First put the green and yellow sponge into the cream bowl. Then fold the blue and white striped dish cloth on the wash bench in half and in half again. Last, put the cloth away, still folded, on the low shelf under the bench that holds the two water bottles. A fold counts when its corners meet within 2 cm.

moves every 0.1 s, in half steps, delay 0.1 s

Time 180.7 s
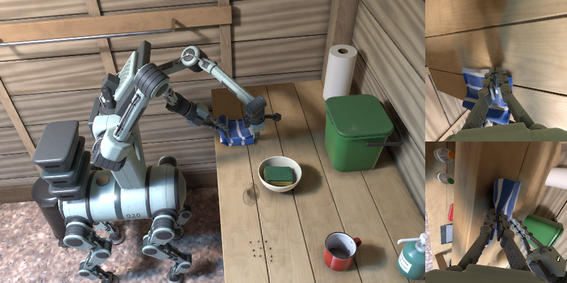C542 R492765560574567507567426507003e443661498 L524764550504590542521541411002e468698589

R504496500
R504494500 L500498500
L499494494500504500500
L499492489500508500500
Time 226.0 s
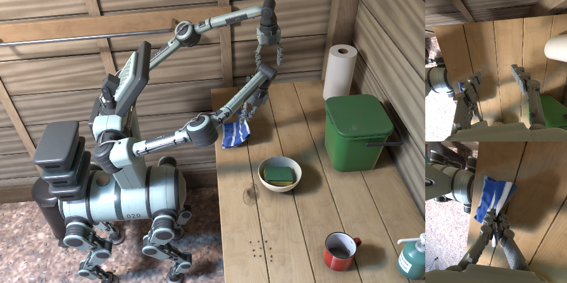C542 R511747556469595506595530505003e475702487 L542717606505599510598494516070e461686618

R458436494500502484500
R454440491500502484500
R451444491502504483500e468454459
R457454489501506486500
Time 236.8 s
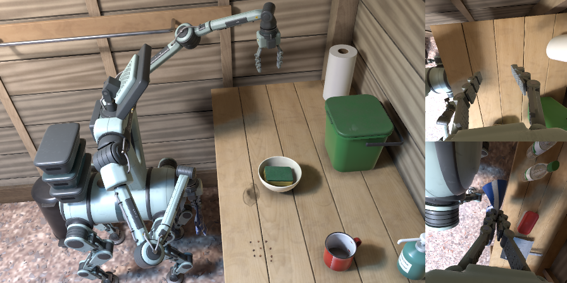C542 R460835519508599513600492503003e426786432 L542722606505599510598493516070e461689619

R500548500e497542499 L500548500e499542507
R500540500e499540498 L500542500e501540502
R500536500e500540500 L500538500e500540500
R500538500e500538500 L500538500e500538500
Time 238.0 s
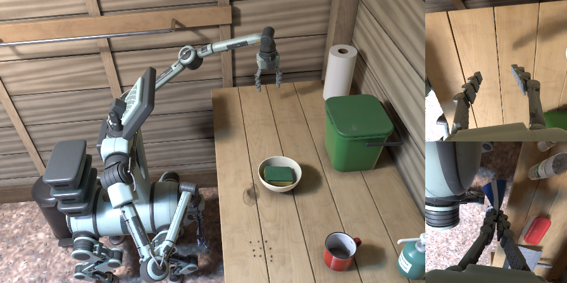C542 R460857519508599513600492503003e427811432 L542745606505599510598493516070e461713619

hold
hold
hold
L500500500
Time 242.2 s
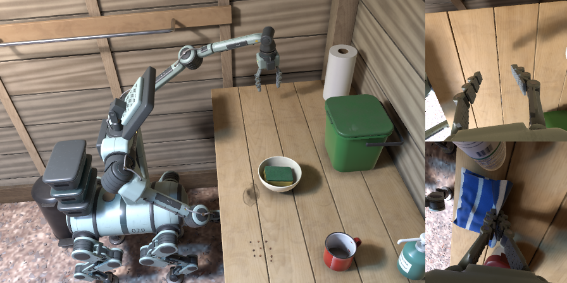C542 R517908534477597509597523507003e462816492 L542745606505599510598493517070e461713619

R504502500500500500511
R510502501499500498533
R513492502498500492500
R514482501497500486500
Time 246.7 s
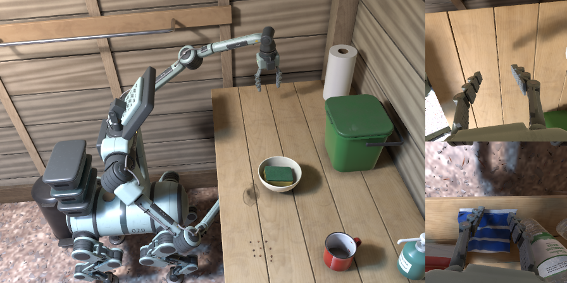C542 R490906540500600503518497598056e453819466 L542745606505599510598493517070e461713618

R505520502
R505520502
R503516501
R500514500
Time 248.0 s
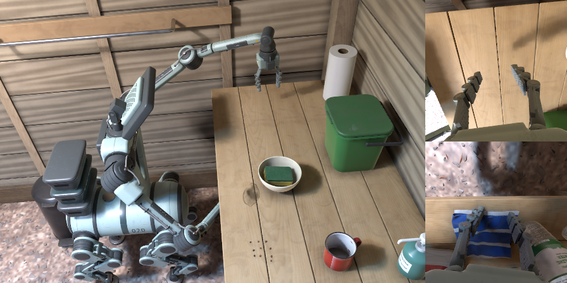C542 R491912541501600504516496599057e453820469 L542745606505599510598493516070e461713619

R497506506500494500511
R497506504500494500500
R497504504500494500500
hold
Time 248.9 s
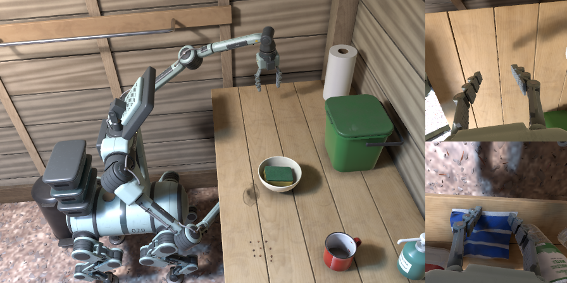C542 R491912542500600503511497599068e453820470 L542745606505599510598493517070e461713618

R495480498
R490464494
R483454486500502500500
R473450472498510501500e486488455
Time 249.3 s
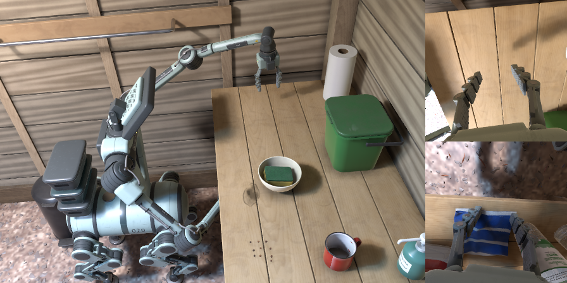C542 R489907541500600504511496599068e453819467 L542745606505599510598493517070e461713618

R460452458498516501500
R454454450498520501500
R453454449497520502500
R452454447497520502500
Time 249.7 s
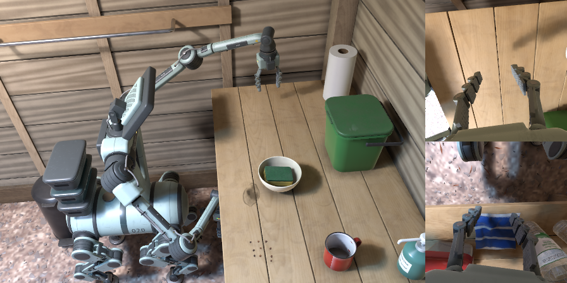C542 R480895531501600502523497597068e447814452 L542745606505599510598493517070e461713619

R453456449497520502500
R460462458497516504500
R471472468499512503500
R485486481
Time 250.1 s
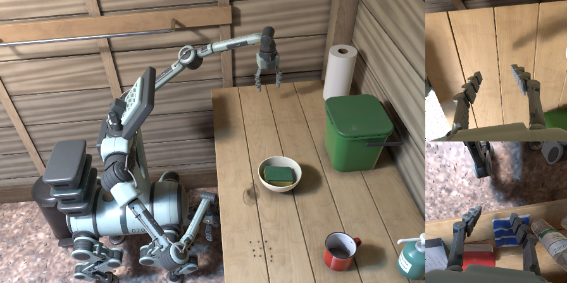C542 R471886522500600501535499594068e443810443 L542745606505599510598493517070e461713619

R494496494498502501500
hold
hold
hold
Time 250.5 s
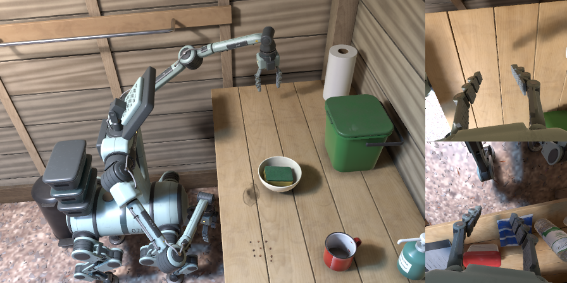C542 R469885520500600501538500593068e441809441 L542745606505599510598493516070e461713619

hold
hold
hold
hold
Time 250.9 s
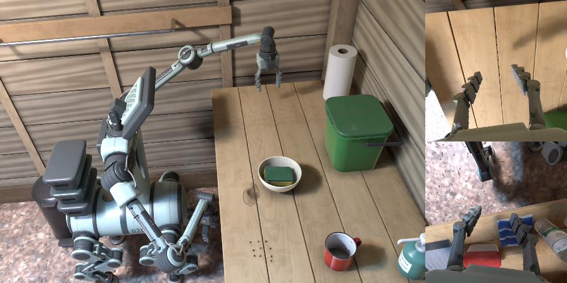C542 R469885520500600500538500593068e441809441 L542745606505599510598493516070e461713619

hold
hold
hold
hold
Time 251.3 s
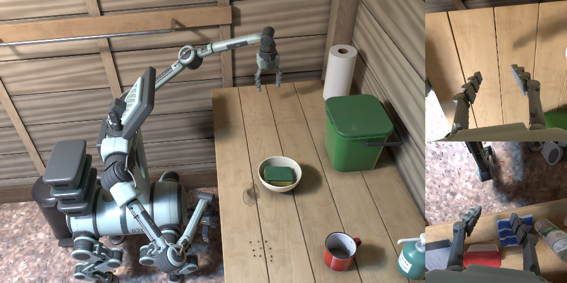C542 R469885520500600500538500593068e441809441 L542745606505599510598493516070e461713619

done
